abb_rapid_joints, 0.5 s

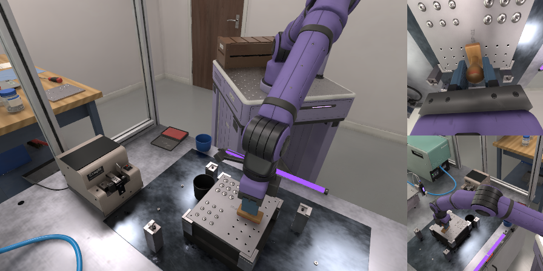R joints 17 58 -24 77 27 51 80, 869 -448 139, 0 0 -100, -79 61 0, 30. Camera 1199 -633 573, -81 15 -56, 18 98 1
MoveAbsJ [16.6,58.0,-24.4,77.1,26.8,50.7,80.0], vmax, fine, tool0;
g_MoveTo 30.0;

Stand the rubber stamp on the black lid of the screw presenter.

MoveAbsJ [16.8,57.4,-24.2,77.3,27.0,50.7,79.7], vmax, fine, tool0;
g_MoveTo 22.1;
